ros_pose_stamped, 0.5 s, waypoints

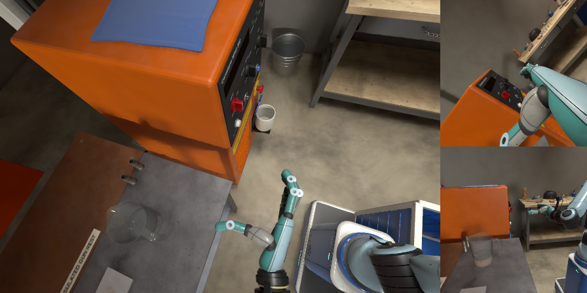R 712 -30 1085, 83 -55 -6, -56 -83 -2, 114, tips 17 -43 125, 25 154 125, 5 155 126, -15 155 121, -36 148 101. Camera 688 47 1581, 24 -31 -92, -93 -34 -13
pose: {position: {x: 0.7123, y: -0.0303, z: 1.0849}, orientation: {x: 0.695, y: -0.217, z: 0.658, w: 0.192}}
gripper: {position: 0.1142}
thumb: {thumb_x: 0.0172, thumb_y: -0.0435, thumb_z: 0.1252}
index: {index_x: 0.0251, index_y: 0.1539, index_z: 0.1250}
middle: {middle_x: 0.0045, middle_y: 0.1550, middle_z: 0.1257}
ring: {ring_x: -0.0151, ring_y: 0.1555, ring_z: 0.1215}
little: {little_x: -0.0363, little_y: 0.1476, little_z: 0.1007}

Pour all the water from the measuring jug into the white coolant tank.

pose: {position: {x: 0.7944, y: 0.1003, z: 1.0063}, orientation: {x: 0.731, y: -0.115, z: 0.664, w: 0.110}}
thumb: {thumb_x: 0.0174, thumb_y: -0.0438, thumb_z: 0.1247}
index: {index_x: 0.0250, index_y: 0.1537, index_z: 0.1255}
middle: {middle_x: 0.0046, middle_y: 0.1548, middle_z: 0.1255}
ring: {ring_x: -0.0150, ring_y: 0.1555, ring_z: 0.1214}
little: {little_x: -0.0364, little_y: 0.1493, little_z: 0.0984}
